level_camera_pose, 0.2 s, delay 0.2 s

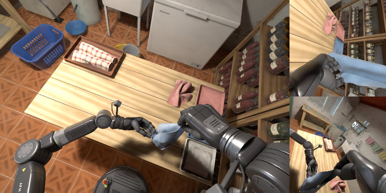R 151 399 80, -9 98 15, -52 -18 83, 0, tips 14 41 125, 18 52 126, 4 48 126, -12 47 122, -28 49 109. L 90 649 88, 77 -13 -62, -55 -62 -56, 30, tips 15 -25 124, 21 -69 125, 4 -70 125, -13 -70 122, -27 -72 109. Base. Camera 858, 9 92 38, 100 -9 0
R538600270491598515448482583000t500500500i500500500m500500500r500500500l500500500 L522662272577487438445438444030t500500500i500500500m500500500r500500500l500500500 B500500500

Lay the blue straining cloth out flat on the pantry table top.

Rt503525489i501485494m500491495l500501500 L527661269577487438445438444030t500501500
